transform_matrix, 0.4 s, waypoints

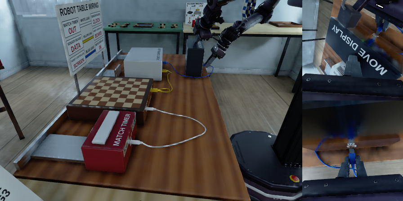R 458 -115 819, 51 0 -86, 1 -100 0, 14. L 541 -90 957, 26 -55 -79, -33 72 -61, 0. Base. Camera 630 1035 1216, 12 -86 -50, -99 -14 -1
right matrix: 0.862 0.009 0.507 0.458 0.008 -1.000 0.004 -0.115 0.507 0.001 -0.862 0.819; gripper: 0.014
left matrix: -0.908 -0.331 0.256 0.541 -0.418 0.721 -0.552 -0.090 -0.002 -0.609 -0.793 0.957; gripper: 0.000
base: 0.000 0.000 0.000

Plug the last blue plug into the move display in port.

right matrix: 0.863 0.010 0.505 0.461 0.008 -1.000 0.005 -0.116 0.505 0.000 -0.863 0.817; gripper: 0.000
left matrix: -0.908 -0.340 0.245 0.540 -0.419 0.736 -0.531 -0.087 0.000 -0.585 -0.811 0.939
